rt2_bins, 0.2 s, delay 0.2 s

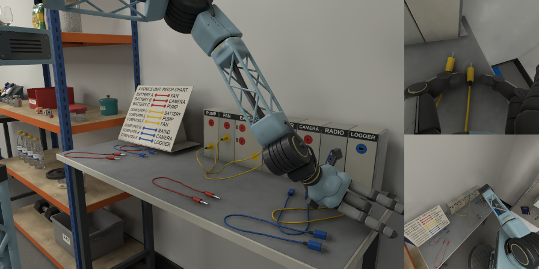R 390 -848 13, 44 -64 -63, -73 -67 16, 24, tips 0 -25 158, 30 124 157, 0 23 160, -30 124 157. Base. Camera -469 -713 412, 92 31 -24, 32 -95 -1

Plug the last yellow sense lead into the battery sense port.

0 128 128 128 128 128 128 239 128 129 128 128 128 128 128 125 128 128 128 128 128 128 128
